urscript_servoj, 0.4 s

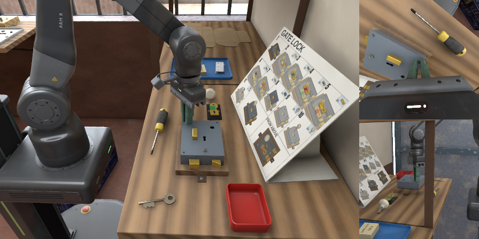R joints -20 26 108 0 46 -15, 426 64 74, 0 0 -100, -57 82 0, 9. Torso joints 454. Camera 436 -558 537, -4 80 -60, 100 4 -1
servoj([-0.3477, 0.4474, 1.8913, 0.0033, 0.8029, -0.2670])
rq_move(234)
set_torso([0.454])

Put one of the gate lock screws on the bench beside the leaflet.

servoj([-0.3481, 0.4491, 1.8896, 0.0023, 0.8039, -1.2253])
rq_move(255)
